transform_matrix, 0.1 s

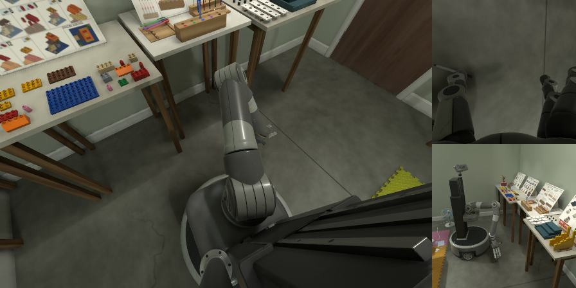R 435 -399 206, 27 -33 -91, 2 -94 34, 152, tips 0 -92 176, 30 125 157, 0 90 178, -30 124 157. Base. Head -25 60. Camera 1 128 1203, 45 -21 -87, -42 -91 0
matrix: 0.962 0.016 0.272 0.435 0.108 -0.939 -0.325 -0.399 0.251 0.342 -0.905 0.206; gripper: 0.152; thumb: 0.000 -0.092 0.176; index: 0.030 0.125 0.157; middle: 0.000 0.090 0.178; ring: -0.030 0.124 0.157
base: 0.000 0.000 0.000
head: -0.436 1.045

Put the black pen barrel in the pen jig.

matrix: 0.969 -0.178 0.170 0.409 -0.100 -0.916 -0.389 -0.409 0.224 0.360 -0.906 0.177; thumb: 0.000 -0.093 0.176; middle: 0.000 0.091 0.178
